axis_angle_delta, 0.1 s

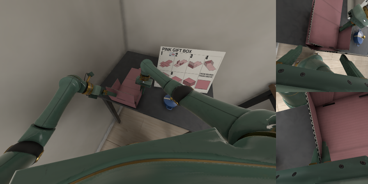R 491 -116 877, -29 18 -94, 52 86 1, 2. L 456 113 967, 13 -59 -80, -51 -73 46, 110. Base. Camera 106 -13 1461, 56 -11 -82, -19 -98 0

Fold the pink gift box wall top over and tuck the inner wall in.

right position: -0.1 -0.1 -0.3; rotation: -0.34 0.13 0.93 0.4; gripper: 0.1
left position: 0.5 -0.3 -0.1; rotation: -0.44 0.10 -0.89 1.1
base: 0.0 0.0 0.0
